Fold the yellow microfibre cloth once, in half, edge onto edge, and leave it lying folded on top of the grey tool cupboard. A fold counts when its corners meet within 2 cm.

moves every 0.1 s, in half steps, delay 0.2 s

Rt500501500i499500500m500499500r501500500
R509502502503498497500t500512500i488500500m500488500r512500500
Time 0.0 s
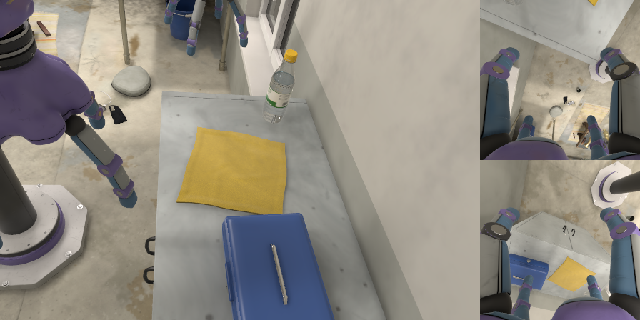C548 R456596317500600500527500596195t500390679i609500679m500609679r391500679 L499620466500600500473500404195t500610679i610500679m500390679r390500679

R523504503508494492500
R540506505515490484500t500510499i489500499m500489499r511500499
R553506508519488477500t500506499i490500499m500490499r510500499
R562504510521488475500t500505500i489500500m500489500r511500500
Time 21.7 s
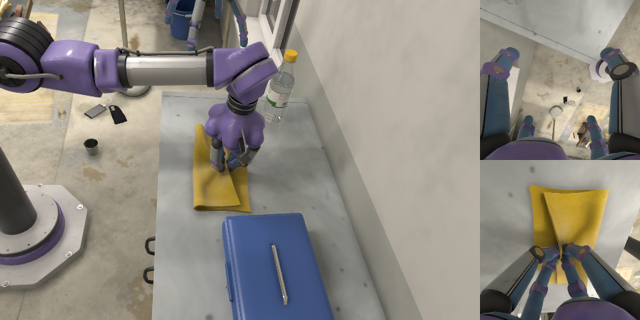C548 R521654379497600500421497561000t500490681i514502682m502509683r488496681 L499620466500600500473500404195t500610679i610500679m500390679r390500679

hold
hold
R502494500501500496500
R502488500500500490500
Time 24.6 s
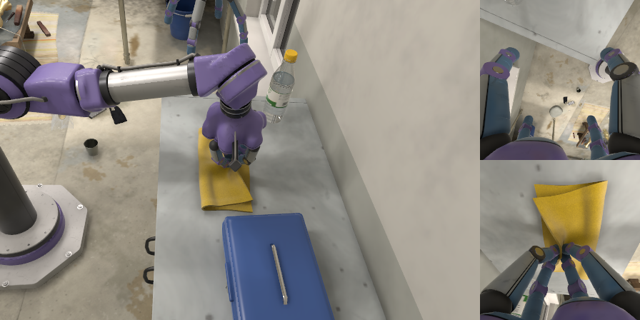C548 R525650379513598512426501567000t500490681i514502682m502509683r488497682 L499620466500600500473500404195t500610679i610500679m500390679r390500679

R503512503483498498500
R500510502487498497500
hold
hold
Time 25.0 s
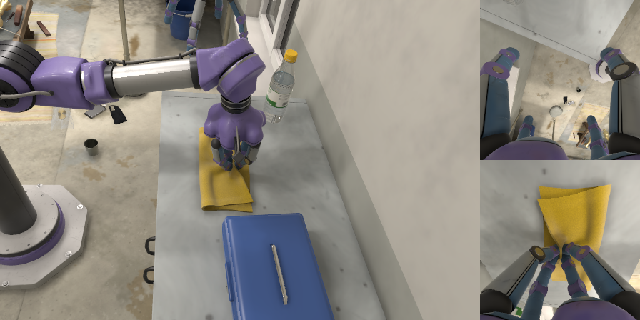C548 R525653379514599501425510565000t500490681i514502682m502509683r488497681 L499620466500600500473500404195t500610679i610500679m500390679r390500679

hold
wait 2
R504504501
R509504502
R513504501
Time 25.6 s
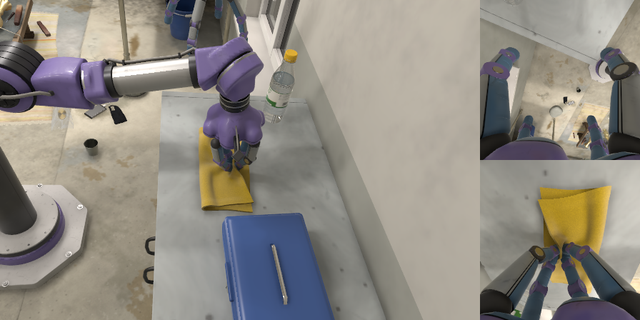C548 R526653379514599500425510565000t500490681i514502682m502509683r488497681 L499620466500600500473500404195t500610679i610500679m500390679r390500679

R513502501
hold
hold
hold
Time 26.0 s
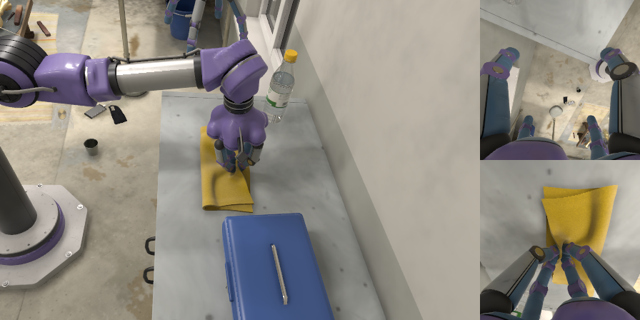C548 R528654380514599501425510565000t500490681i514502682m502509683r488497681 L499620466500600500473500404195t500610679i610500679m500390679r390500679

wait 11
Rt500528481i460498471m498457469r538503472
Rt500519487i469498479m498469479r528503480
R502502500t500503495i488498491m498493493r510503491
R504504501t500493500i501498497m498505495r498503497
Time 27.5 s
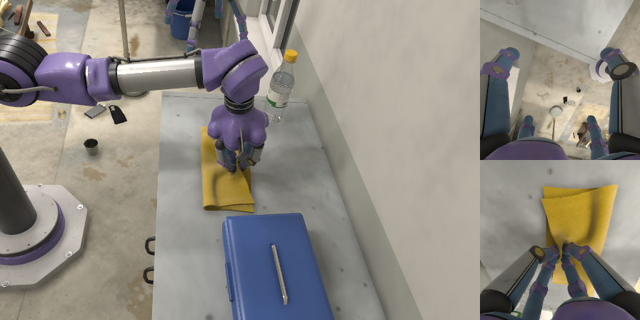C548 R528654380514599500425510565001t500490680i514502682m502510683r488497681 L499620466500600500473500404195t500610679i610500679m500390679r390500679

Rt500496499m498508499r498504498
R504500501t500493500i504498498m498509496r495504499
R504500501t500493499i505499498m498509497r493503499
R504500501t500492499i506499499m498509496r493501499
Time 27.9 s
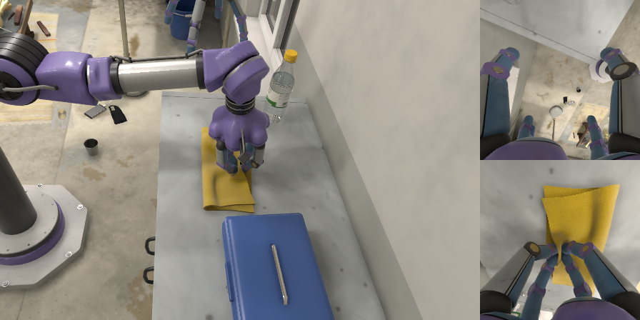C548 R529654380514599500425510565015t500483679i517500678m500517679r484500679 L499620466500600500473500404195t500610679i610500679m500390679r390500679

R504500501t500494500i506500500m500506500r493500500
Rt500497500i504500501m500503502r496499501
R504500501t500497500i505500501m501503502r496499501
R504500501t500498500r497499501
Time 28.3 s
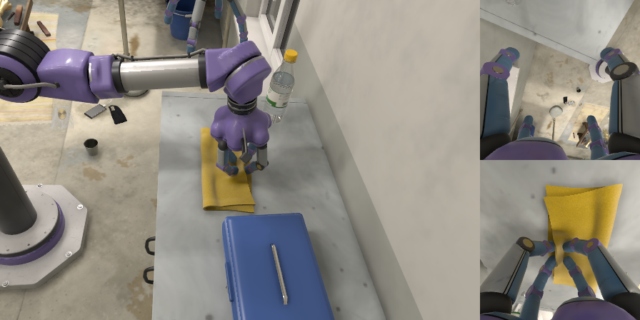C548 R529654380514599500425510565029t500476678i522500678m500524678r477501678 L499620466500600500473500404195t500610679i610500679m500390679r390500679

R504502501t500496500i505500500m500504500r495500500
R504504499i504500500r496500500
R504504499t500495500i505500500m500505500r495500500
R504502501
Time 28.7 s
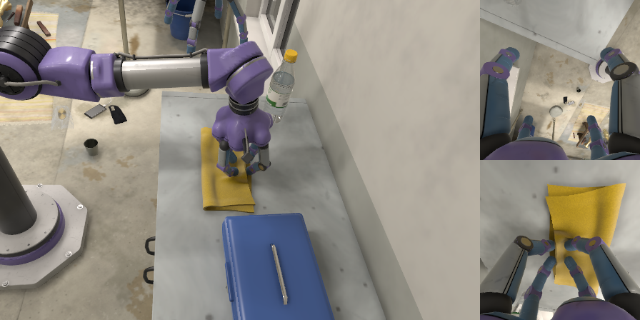C548 R530655380514599500424510565036t500472678i527500678m500528678r473500679 L499620466500600500473500404195t500610679i610500679m500390679r390500679

R504502501t500495500i506500500m500505500r495500500
R504502501m500505501r496500500
R504502499t500495501i506500501m500507501r494500500
R504502501i506500501m500507501
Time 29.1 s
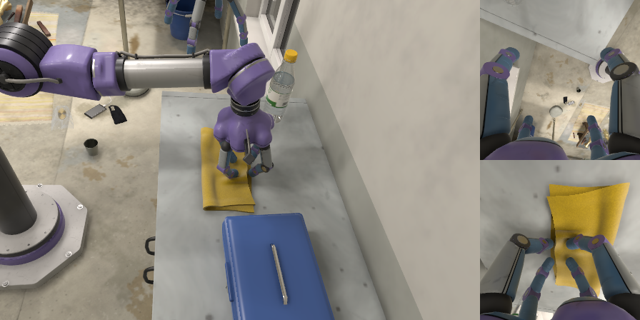C548 R531655380514599500425510565045t500467678i532500678m500532678r468500679 L499620466500600500473500404195t500610679i610500679m500390679r390500679

R504504501t500495500i508500501m499509501r495500500
R504504501i508500501m499509501
R504502499t500495500i510499501m499511501r495500500
R504502501i510499501m498510501
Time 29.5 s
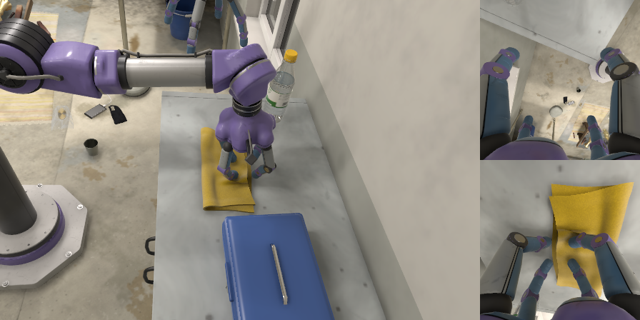C548 R532656380514599500425510565056t500462679i538501678m501538678r462500679 L499620466500600500473500404195t500610679i610500679m500390679r390500679

R504502501t500495500i511499500m498512501r494500500
R504502499i510499501m498510501r496500500
R504504499t500495500i511499501m498511501r495500500
R504502501i509499501m499510501r496500500
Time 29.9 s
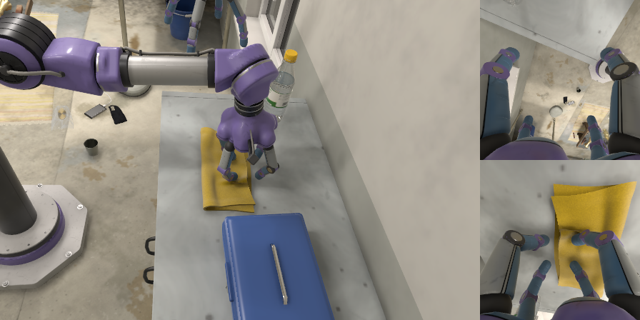C548 R533655380514599500425510565070t500456679i546501678m500546678r457500679 L499620466500600500473500404195t500610679i610500679m500390679r390500679

R504502501t500495500i510498501m499511501r495500500
R504504501i509498501r496500500
R504504499
R502504500m498506502
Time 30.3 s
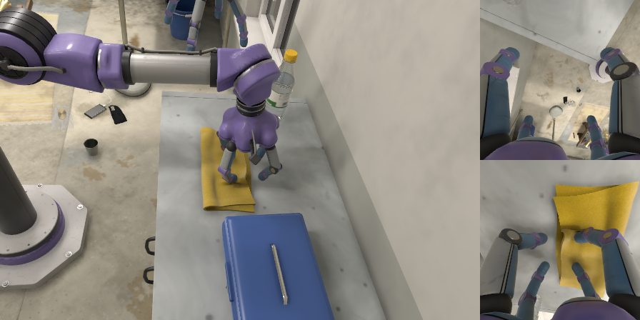C548 R534655381514599501425510565082t500451679i552501678m500553678r451500679 L499620466500600500473500404195t500610679i610500679m500390679r390500679

Ri504498501m498505502
Rm498503502
Ri503498501
Rt500496500i507498501m498507501r496500500
R504504499500500498500
R506502499499500496500t500494500i510497501m498510501r494500500
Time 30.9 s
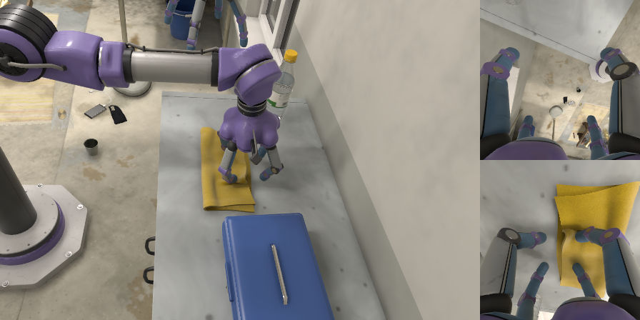C548 R534655381514599501424510565084t500449679i553501678m500553679r450500679 L499620466500600500473500404195t500610679i610500679m500390679r390500679

R506502501499500496500
R506502501499500496500t500495500i511497501m497511501r494500500
R506502501501500496500i510497501r496500500
R506504501501500496500t500495500i512497501m497512500r495500500
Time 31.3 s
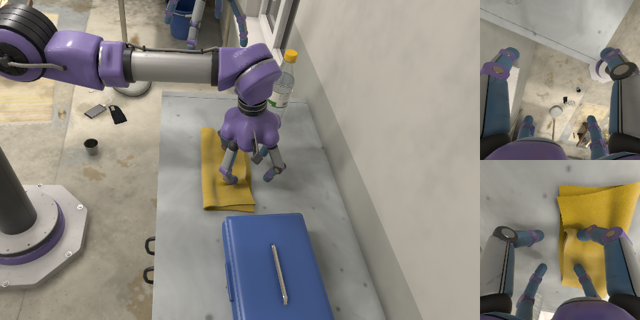C548 R535655381516599500425512565096t500443679i559500679m501559679r443500679 L499620466500600500473500404195t500610679i610500679m500390679r390500679

R506504499501500496500r496500500
R506502501501500496500t500495500i513497500m497512500r494500500
R506502499499500496500t500496500m497510500r496500500
R506502499499500494500t500494500i513497500m498511500r495500500
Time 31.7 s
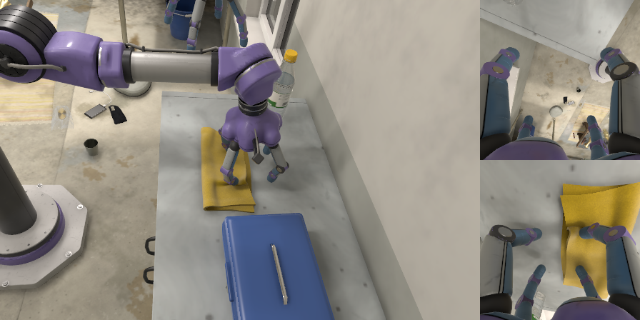C548 R537654381518598501425513565109t500438679i565500679m500566679r438500679 L499620466500600500473500404195t500610679i610500679m500390679r390500679

R506504499t500496500r496500500
R504504499501500496500t500495500i512497500m498509500r494500500
R506502499501500496500m498508500r496500500
R506504499501500496500t500495500i512497500m498509500r495500500
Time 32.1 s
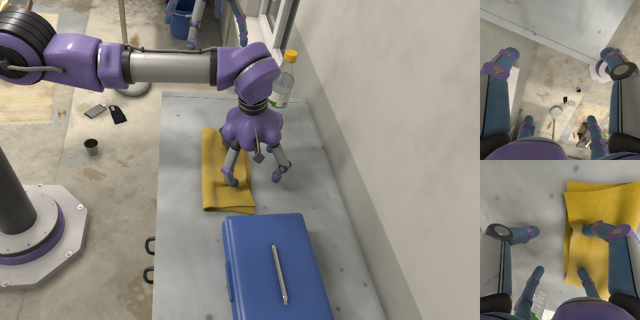C548 R538654381521598501425515565122t500431679i572500679m500573679r432500679 L499620466500600500473500404195t500610679i610500679m500390679r390500679

R506504499501500496500m498508500r496500500
R506504499499500496500t500495500i512497499m498509500r494500500
R506502499499500496500t500496500i510497499
R506502499501500494500t500495500i511497499m499509500r494500500
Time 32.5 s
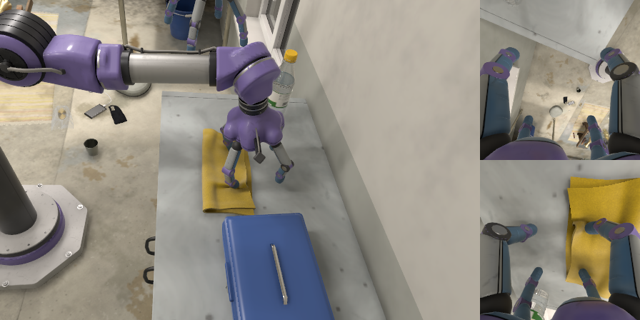C548 R539653381522597501426516565131t500427679i578500679m499578679r427500679 L499620466500600500473500404195t500610679i610500679m500390679r390500679

R505504497t500496500r496500500
R505502497501500496500t500495500i511497500m499508500r495500500
R506504499
R506502499499498494500t500495500i512496499m498509499r495500500
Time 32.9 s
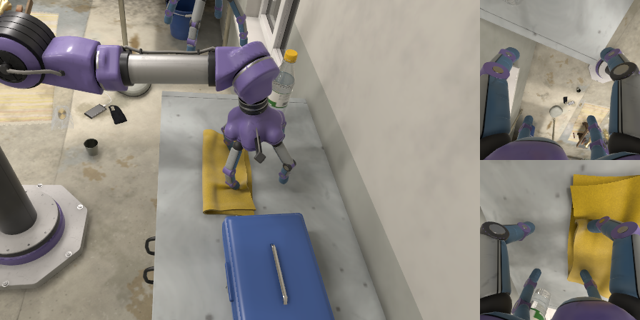C548 R540653381524597502426517565142t500421679i583500678m500583679r422500679 L499620466500600500473500404195t500610679i610500679m500390679r390500679

R506502499499498494500i510496499r496500500
R506504499501500496500
Ri506497500
Ri504497500m498503500
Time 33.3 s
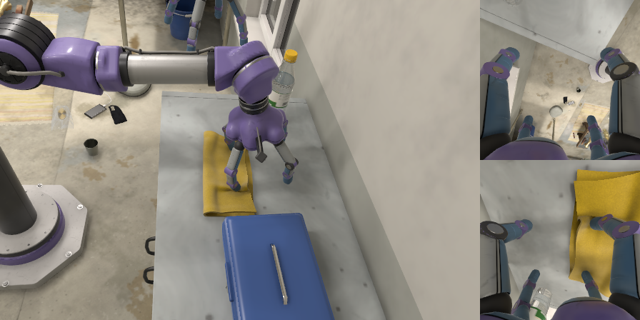C548 R541652381527596502426519565151t500417679i589499678m500588678r417500679 L499620466500600500473500404195t500610679i610500679m500390679r390500679

Ri502497500m498502500
Ri501497500m498501501
R502504498i500497500m498500501
R500496498500498498500i500498500m498499501
R499484496498496498500i499498500m498499500
R494470491498496498500i499499500m499499500
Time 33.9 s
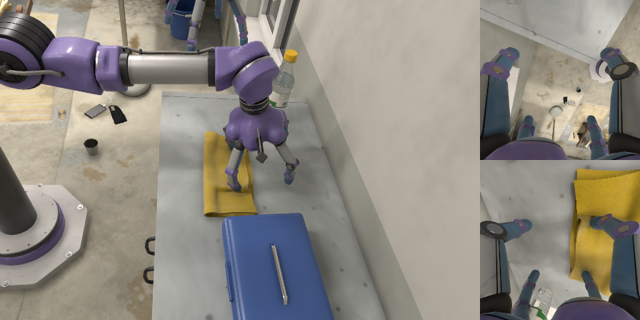C548 R541652381527596502426519565151t500417679i588499679m499587679r417500679 L499620466500600500473500404195t500610679i610500679m500390679r390500679

R487454487498496500500i497501500m500498500
R477444479497496503500i497502500m501498500
R471440472497496505500i497502500m502498500
R469446470497498507500
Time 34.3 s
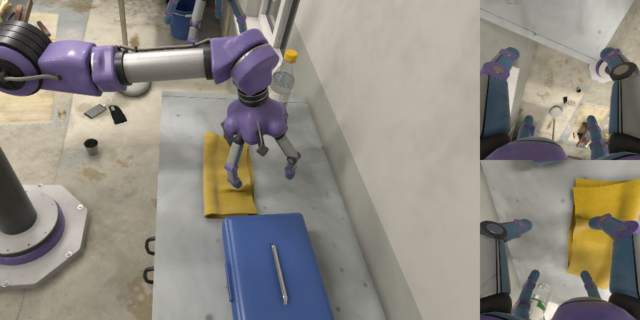C548 R537641377526596500424521562149t500416679i585499679m499585679r417500679 L499620466500600500473500404195t500610679i610500679m500390679r390500679

R471454472500498508500
R479468478
R484480485499500504500
R492490494
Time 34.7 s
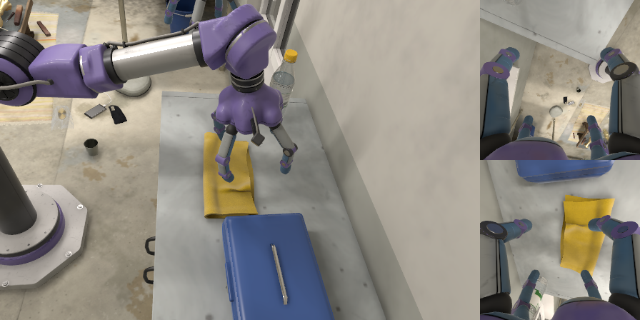C548 R532633372523597500423518561148t500416679i584500679m500584679r417500679 L499620466500600500473500404195t500610679i610500679m500390679r390500679

hold
hold
hold
hold
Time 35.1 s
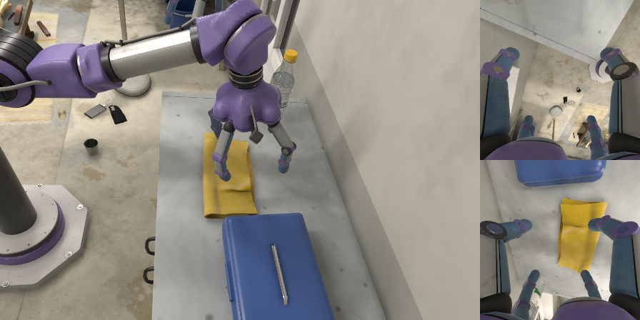C548 R531632371522598500423518561148t500416679i584500679m500584679r417500679 L499620466500600500473500404195t500610679i610500679m500390679r390500679

hold
hold
hold
hold
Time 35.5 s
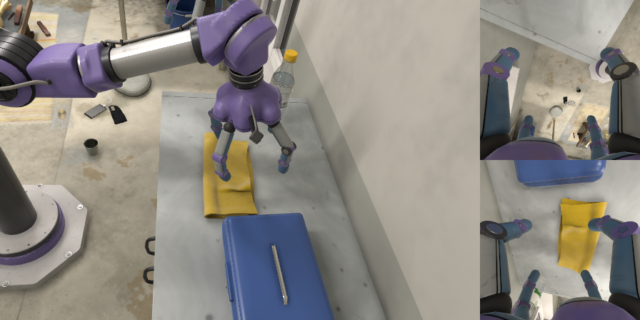C548 R531632371522598500423518561148t500416679i584500679m500584679r417500679 L499620466500600500473500404195t500610679i610500679m500390679r390500679

hold
hold
hold
hold
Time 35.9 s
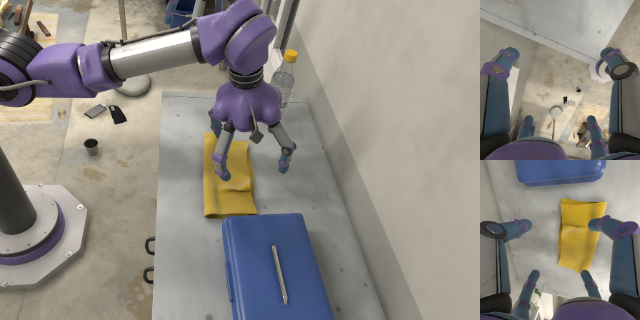C548 R531632371522598500423518561148t500416679i584500679m500584679r417500679 L499620466500600500473500404195t500610679i610500679m500390679r390500679

done
